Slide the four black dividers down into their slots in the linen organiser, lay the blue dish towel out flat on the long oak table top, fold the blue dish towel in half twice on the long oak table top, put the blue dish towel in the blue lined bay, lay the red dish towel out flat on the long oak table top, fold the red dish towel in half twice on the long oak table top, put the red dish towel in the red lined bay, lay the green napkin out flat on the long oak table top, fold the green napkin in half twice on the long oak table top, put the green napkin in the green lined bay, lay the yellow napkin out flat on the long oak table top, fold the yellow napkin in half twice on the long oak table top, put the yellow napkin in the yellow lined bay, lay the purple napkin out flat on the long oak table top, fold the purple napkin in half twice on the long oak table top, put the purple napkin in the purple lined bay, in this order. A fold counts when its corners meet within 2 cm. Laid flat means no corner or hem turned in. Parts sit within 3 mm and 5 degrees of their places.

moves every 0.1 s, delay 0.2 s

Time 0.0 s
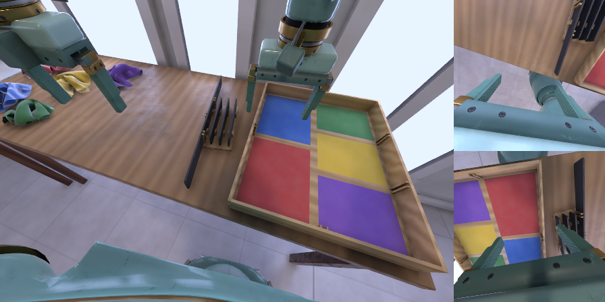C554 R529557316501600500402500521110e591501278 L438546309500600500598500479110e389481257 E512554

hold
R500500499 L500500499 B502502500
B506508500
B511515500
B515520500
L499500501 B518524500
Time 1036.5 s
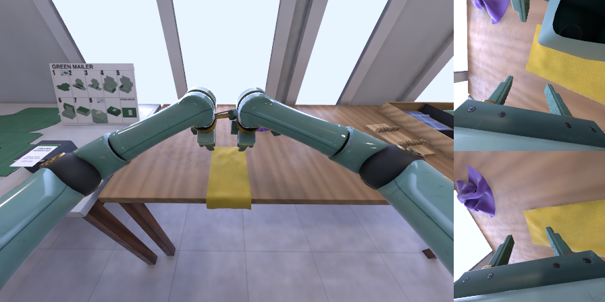C542 R515588361495584553497553415066e580555301 L488586362504584553503553415066e425560301 E500542

B455497501
B465498501
B479499500
hold
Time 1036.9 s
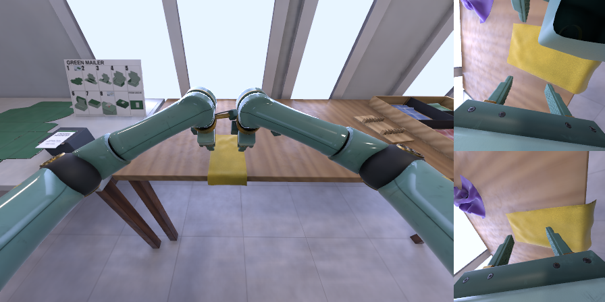C542 R515588362495584553497553415066e580555300 L488586362504584554503554416066e425560300 E500542

hold
hold
hold
hold
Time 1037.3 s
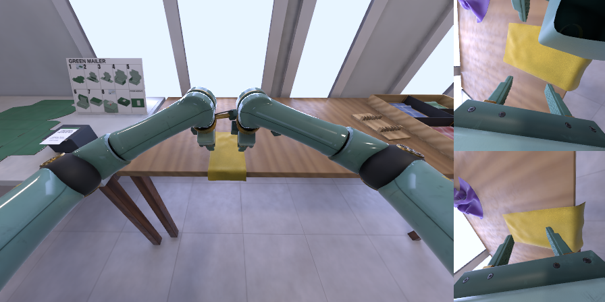C542 R515588361495585553497553415066e580555297 L488587362504584553503553415066e425560297 E500542

hold
R500501498502500500500 L500501498502500500500
R500501494505500500500 L500501494505500500500
R501503491509501500500 L501503490509499500500
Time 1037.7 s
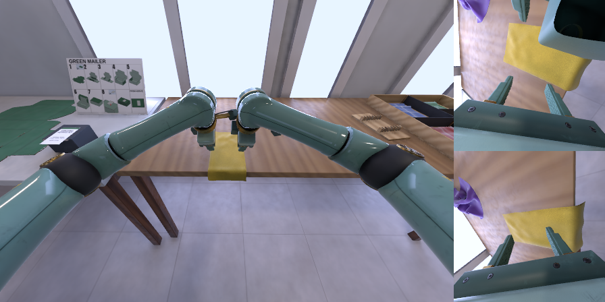C542 R515588361495584554497554416066e580555298 L488587362504584554503554416066e425560297 E500542

R501505489512501500500 L501505488512499500500
R501505486514501500500 L502506486513499500500
R501505485515501499500 L501506485514499500500
R501505485515501499500 L502506485515500500500
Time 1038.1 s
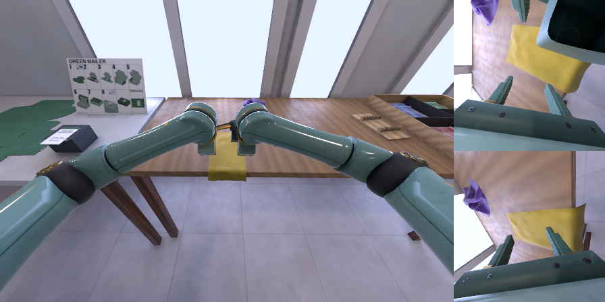C542 R515590358495575565496565424066e584558296 L488588358503575566503565425066e422564295 E500542

R501506486515501500500 L501506484515500500500
R501507485515501500500 L502506483515499500500
R501507483515501500500 L501507483515499500500
R500507482515501500500 L501507482515499500500
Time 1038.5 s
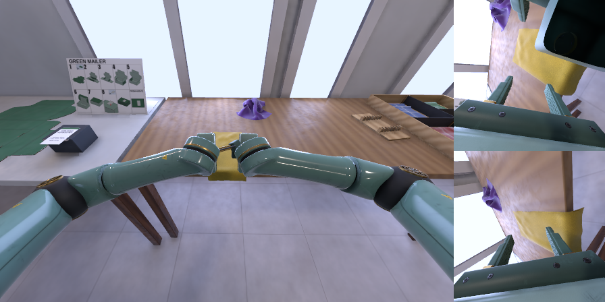C542 R516592351497558581496581441066e588565293 L489591351503559581504581441066e418571291 E500542

R499507482515501500500 L500506481515499500500
R500507482515501499500 L500507481515499500500
R500507481515501499500 L500508481515499500500
R500510481515501500500 L500511483515499500500e501514491
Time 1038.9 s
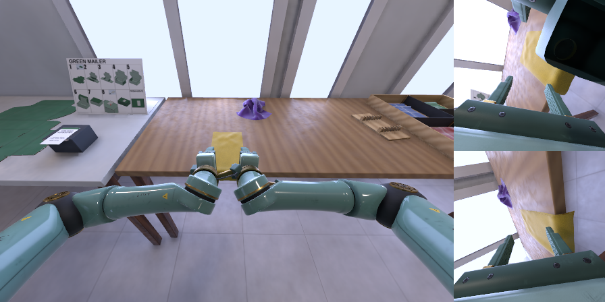C542 R516595344498539592495592461066e589574289 L489594343502539592505592461066e416579287 E500542

R500513482514500500500 L501514484514499500500e502513491
R499517483514500500500 L501516484514499500500e503514490
R499520484513501500500 L500519484513500500500
R499521486511501500500e493515491 L500520487511500500500
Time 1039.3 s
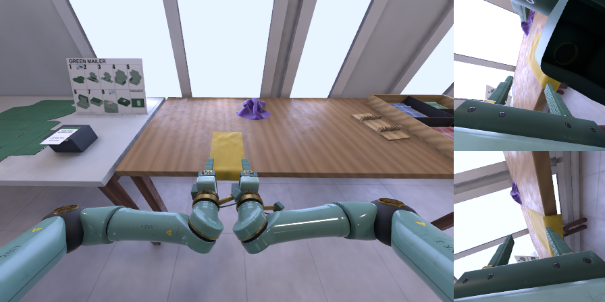C542 R516600336499518598495598482066e589582284 L489600335501518598506598482066e416585282 E500542

R500519490508500500500 L500519491508499501500
R500516495504500500500 L500517495504499501500
R501515499 L499515498501500500500
R501511500 L499510499
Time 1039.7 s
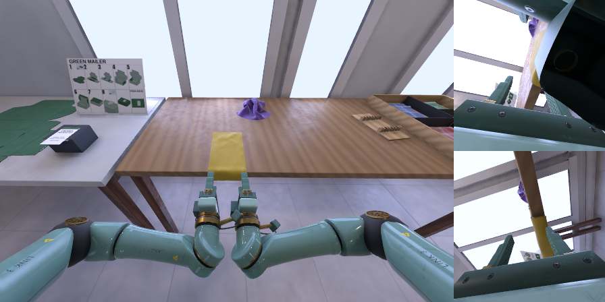C542 R516609331499503600495600497066e586588280 L489608331500504600505600496066e418591278 E500542

R500506499500500500500 L499506499
R500503499 L500503499
hold
hold
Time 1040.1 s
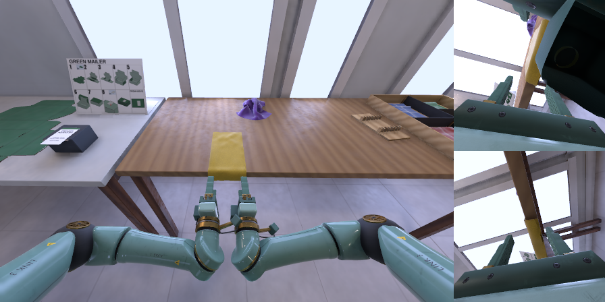C542 R516613331500503600495600497066e585590279 L489612330500503600505600497066e419593276 E500542

R500499500
hold
R500499503 L500499502
R500499507 L500499506
R500499512 L499499513
R500499517 L499499518
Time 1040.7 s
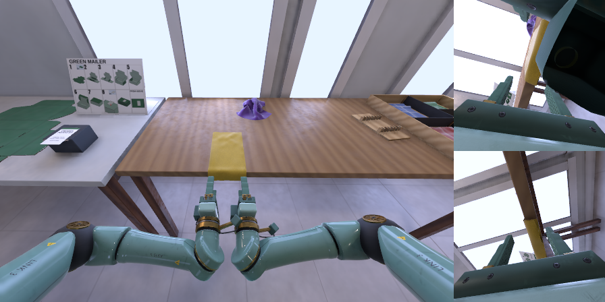C542 R516613331500503600495600497066e585590279 L489612331500503600505600497066e419593276 E500542

R500499520e497489511 L499499520e502490511
R500498519 L498499519e502490511
R500497515 L499497514
R501495509 L500495508
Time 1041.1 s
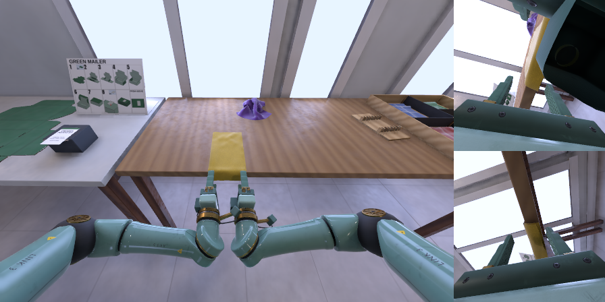C542 R516613338500503600495600497066e584587282 L489612338500503600505600497066e419590279 E500542

R501492502 L500493503
R500491498 L500491499
R499490496 L500491496
R500491496 L500491495
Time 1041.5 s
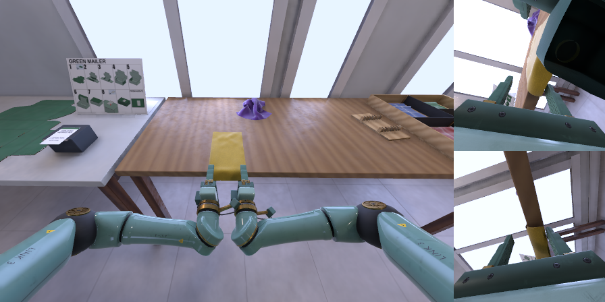C542 R516611343500503600495600497066e584584284 L488610342500503600505600497066e419587282 E500542

R500491496 L500491495
R500491496 L499492496
R500492495 L499492496
R500493496 L500492496
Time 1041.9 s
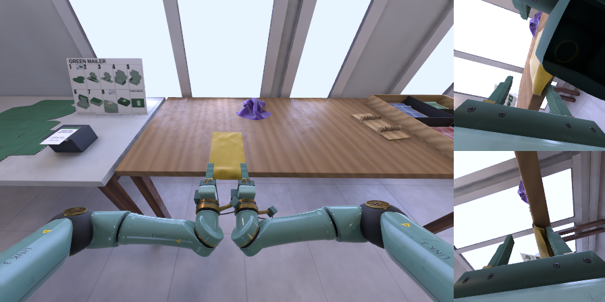C542 R516607341500503600495600497066e585584284 L489607340500504600505600496066e418587281 E500542

R500495500 L501494500
R500497504 L500497504
R500498505 L500499504
R500498503 L500499502
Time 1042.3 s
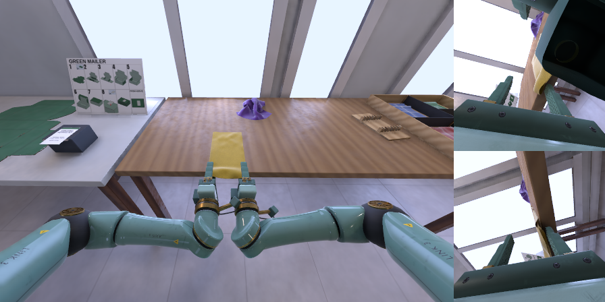C542 R516604340499503600495600497066e586584284 L488604340500504600505600496066e418587281 E500542

hold
hold
hold
R500500500500500500497 L500499500500500500497
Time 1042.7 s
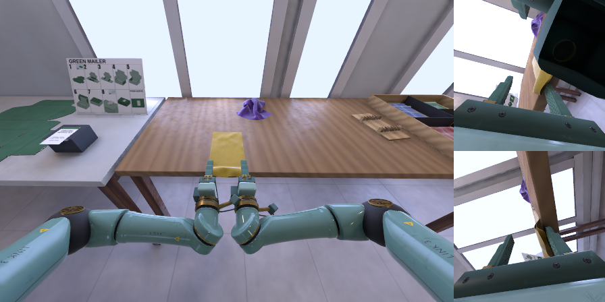C542 R516604342500503600495600497066e586583284 L488604341500503600505600497066e418586282 E500542

hold
R500500499500500500497 L499500500
R500500499500500500497 L499500499500500500497
R500499499500500500497
R500499500500500500497 L500500500500500500497
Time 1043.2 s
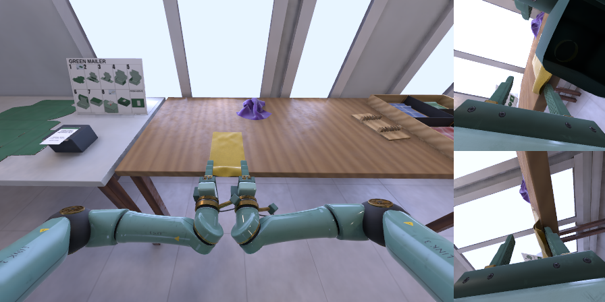C542 R516604342500503600495600497062e586583284 L488603341500504600505600496063e418586282 E500542

R500499500500500500497 L500500500
R500500500500500500497 L500499499500500500497
R500500499500500500497
R500499499500500500497 L500499500500500500497
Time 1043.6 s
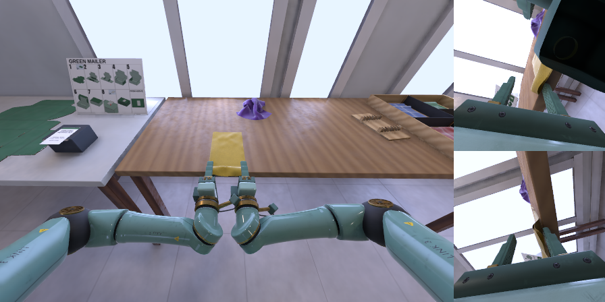C542 R516604342500503600495600497056e586583284 L488604341500504600505600496057e417586282 E500542

R500499499500500500497e499497502
R500499500500500500497 L500499500501500500497
R499500500500500500497 L500500499
R500500499500500500497 L500500499500500500497
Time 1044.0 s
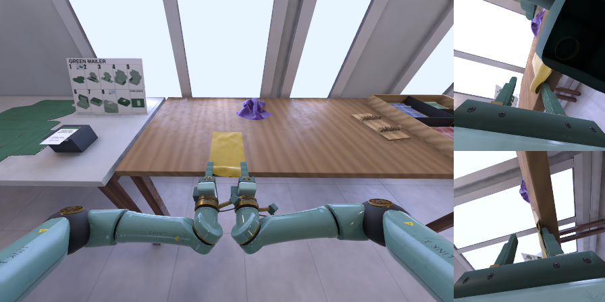C542 R516604342500503600495600497050e586583285 L488604341500504600505600496051e417586282 E500542

R500500499500500500497
R500500499500500500497 L500499500500500500497
R500500500500500500497
R500499500500500500497 L500499499500500500497
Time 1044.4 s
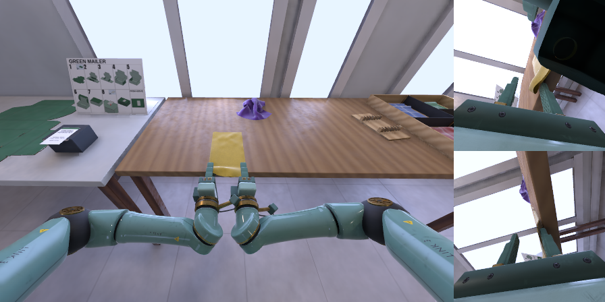C542 R516604342500503600495600497044e586582285 L488604341500503600505600497045e417586282 E500542

R500499499500500500497 Le501497502
R500499499500500500497 L500500499500500500497
R500500500500500500497
R500500500500500500497 L500500500500500500497
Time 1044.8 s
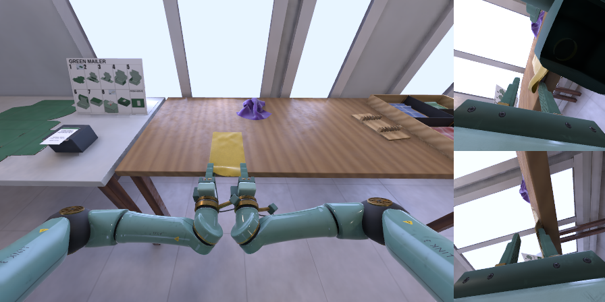C542 R516604342500503600495600497038e586583285 L488604341500503600505600497039e418586282 E500542

R500499499501500500497
R500499499501500500497 L500499499500500500497
R500499499500500500497
R500499500500500500497 L500500500500500500497
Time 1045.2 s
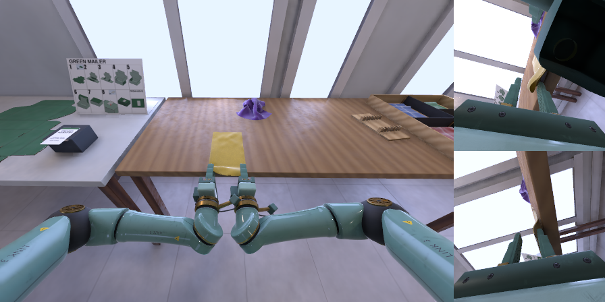C542 R516604342500503600495600497032e586583285 L488604341500503600505600497033e418586282 E500542

R500500500500500500497
R500500500500500500497 L500499499500500500497
R500499499500500500497 L500499499
R500499499500500500497 L500499499500500500497
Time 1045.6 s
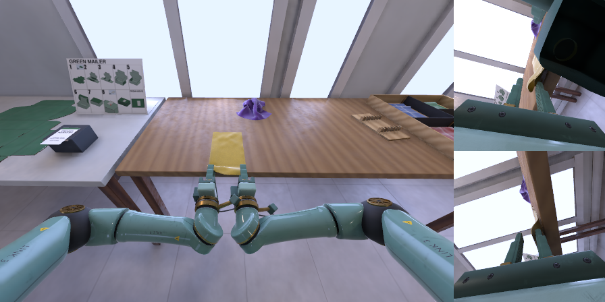C542 R516604342500503600495600497026e585583285 L488604341500503600505600497027e418586282 E500542

R500500499500500500497
R500500500500500500497 L500499500500500500497
R500499500500500500497 L500500500
R500499500500500500497 L500500500500500500497
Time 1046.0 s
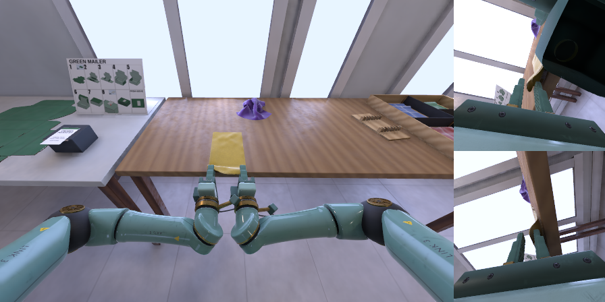C542 R516604342500503600495600497020e586583285 L488604341500503600505600497021e418586282 E500542

R500499499500500500497
R500499499500500500497 L500499499500500500497
R500499499500500500497
R500500500500500500497 L500499500500500500497
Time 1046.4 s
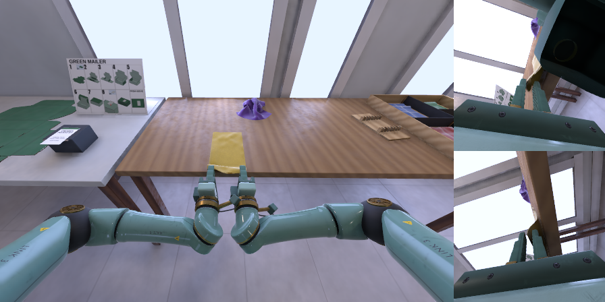C542 R516604342500503600495600497014e586583285 L488604341500504600505600496015e418586282 E500542

hold
R500499499500500500497 L500499499500500500497
R500499499 L500500499
R500499500500500500497
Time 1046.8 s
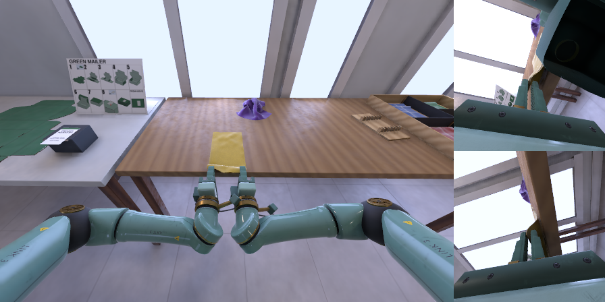C542 R516604342500503600495600497008e586583285 L488604341500504600505600496008e418586282 E500542

hold
L500499499500500500497
R500500499500500500507
hold
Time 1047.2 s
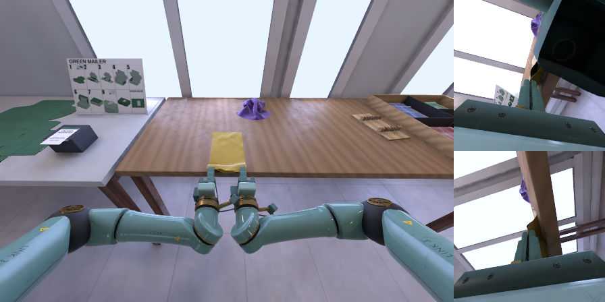C542 R516604342500503600495600497002e586583285 L488604341500504600505600496002e418586282 E500542

R500501499 L499501500501500500507
R500501499 L499502500
R500502499 L500502499500500500500
R500502500
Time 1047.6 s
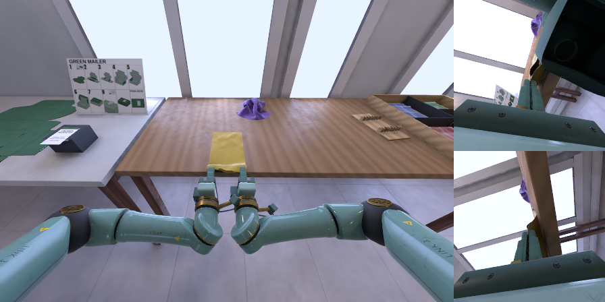C542 R516605342500503600495600497002e586583285 L488604341500503600505600497002e418586282 E500542

R500502500 L500501500
R500502500 L500502500
R500502500 L500502500
R500502499 L500502500
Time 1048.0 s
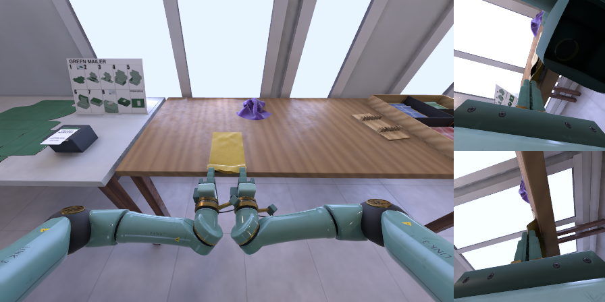C542 R516606342500503600495600497002e585583284 L488605341500503600505600497002e418586282 E500542

R499502499
R500502499 L501502499
L501502499
R501502500 L500502499
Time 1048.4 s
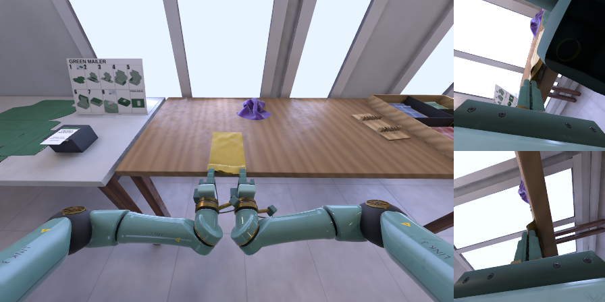C542 R516607342500503600495600497002e585584284 L488606341500503600505600497002e418587282 E500542

R500502500
R500502499 L500502500
R500501499 L500503500
R500502500 L500503500
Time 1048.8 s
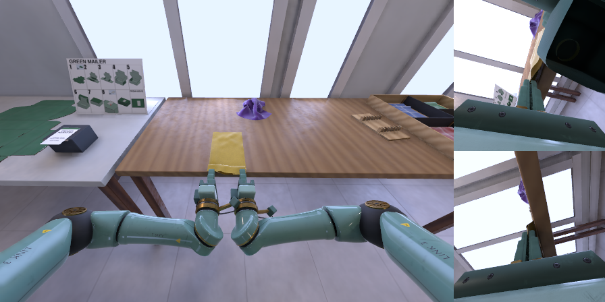C542 R516608342500503600495600497002e585584284 L488607341500503600505600497002e418587281 E500542

R500502500 L500502500
R500502499 L500502499
R500502499
L500501499
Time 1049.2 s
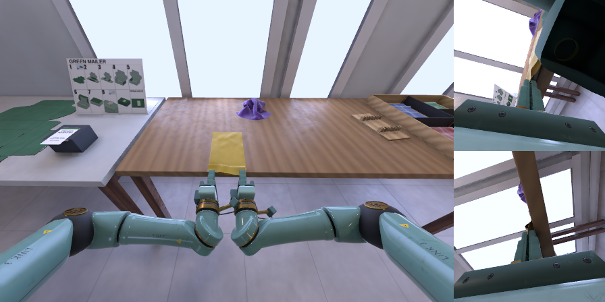C542 R516609342500503600495600497002e585585284 L488608341500503600505600497002e419587281 E500542

R500501499 L500502500
R500502499 L500502500
R500502500 L500501499
R500502500 L500502499
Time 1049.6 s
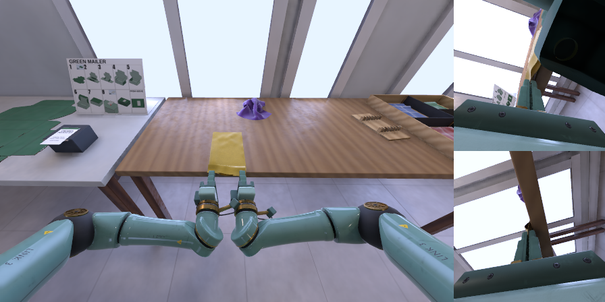C542 R516610342500503600495600497002e585585283 L488609341500503600505600497002e419588281 E500542

hold
R500501500 L500501500
L500501500
hold
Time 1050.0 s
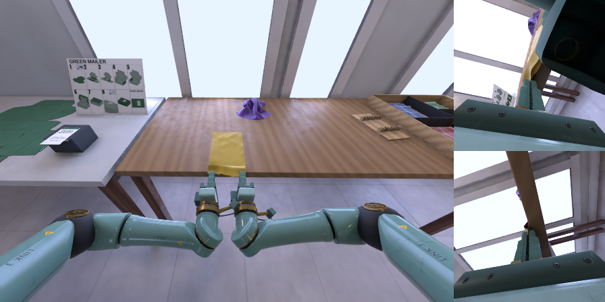C542 R516611342500503600495600497002e584585283 L488610341500503600505600497002e419588281 E500542

hold
R500500499500500500490 L500499499500500500490
hold
L500500500
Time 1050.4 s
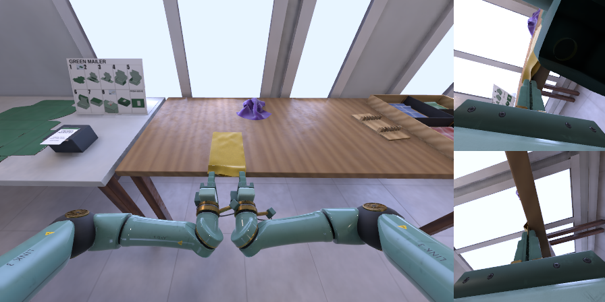C542 R516611342500503600495600497002e584585283 L488611341500503600505600497002e419588281 E500542

hold
hold
hold
hold
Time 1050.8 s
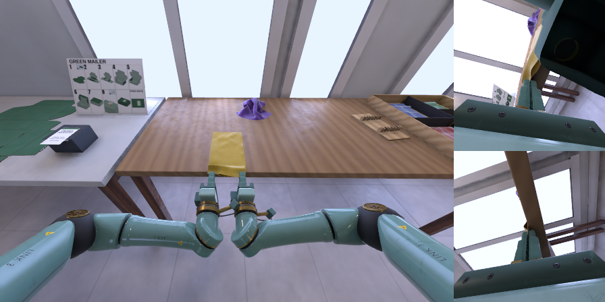C542 R516611342500503600495600497002e584586283 L488611341500503600505600497002e419588281 E500542

hold
L500499498
R501499499 L500499497
R500499498 L500499495
R500499497 L500499494
R500499496 L500499493
R500500497 L500500493e500501500
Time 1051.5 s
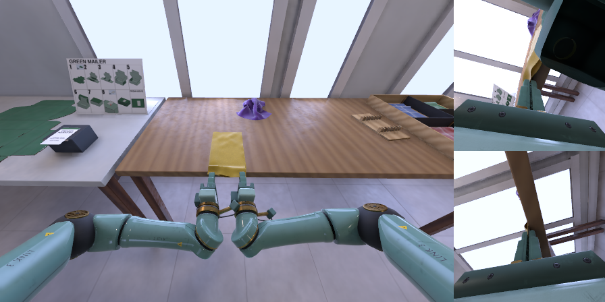C542 R516611341500503600495600497002e584586283 L488611340500503600505600497002e419589280 E500542

R500500498e499499502 L500500494
L500500497
hold
L500500499
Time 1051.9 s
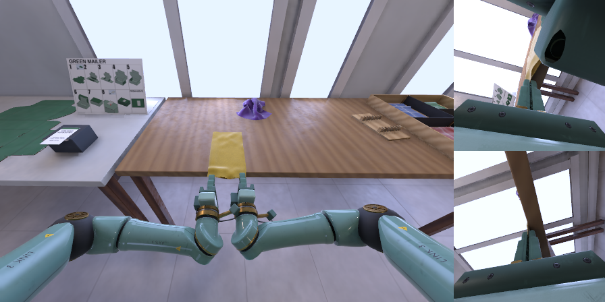C542 R516611340500503600495600497002e585586283 L488610337500503600505600497002e418589280 E500542

hold
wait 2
R500498499500500500514 L500498499500500500514
R500497499500500500513 L500497500500500500513
R500496499 L500496500
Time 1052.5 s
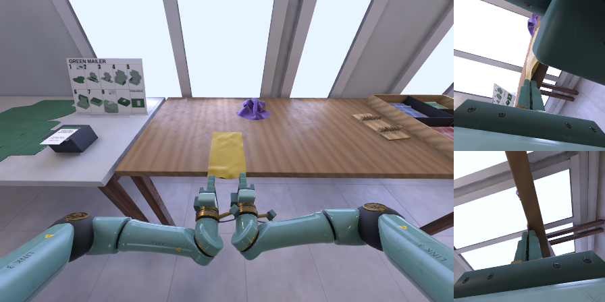C542 R516611340500503600495600497002e585585283 L488611337500503600505600497002e419589280 E500542

R500496499 L500496500
L500497499
hold
hold
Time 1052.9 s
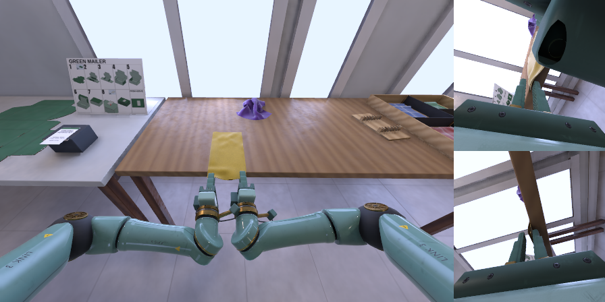C542 R516610340500503600495600497015e585585283 L488609337500504600505600496015e418589280 E500542

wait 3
L500500500
L500500501
R500499500 L500499502
R500499501 L500498503
R499499501 L500499504
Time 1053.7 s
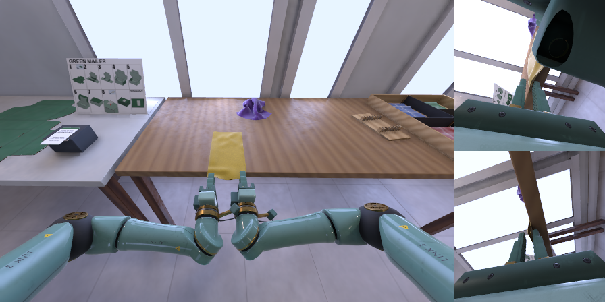C542 R516610340500503600495600497015e585585283 L488609337500503600505600497015e418589280 E500542

R499499501 L500499504
R500499501 L500499504
L501499504
R500499500
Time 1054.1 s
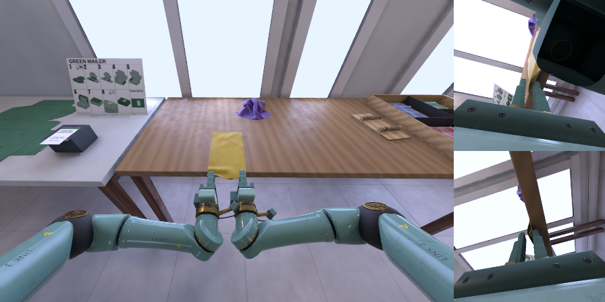C542 R516610341500503600495600497015e585585283 L488609339500503600505600497015e418588280 E500542

R500499500 L500499501
hold
hold
hold
